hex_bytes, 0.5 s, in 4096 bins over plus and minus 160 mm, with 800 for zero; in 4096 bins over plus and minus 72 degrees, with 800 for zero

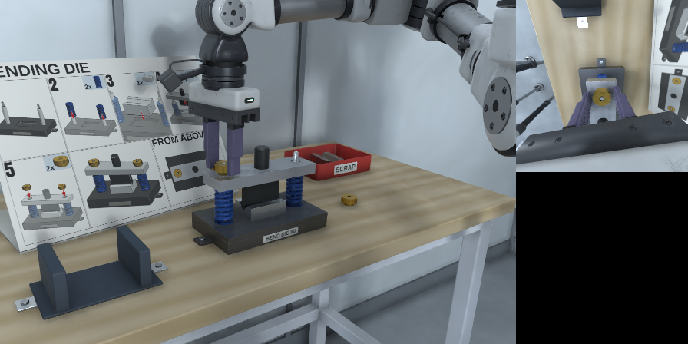R -50 215 706, 0 100 0, -71 0 70, 39. Base. Camera 1061, 1 31 95, 100 -2 0

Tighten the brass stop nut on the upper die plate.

7FE8068008017F5424A78800800800
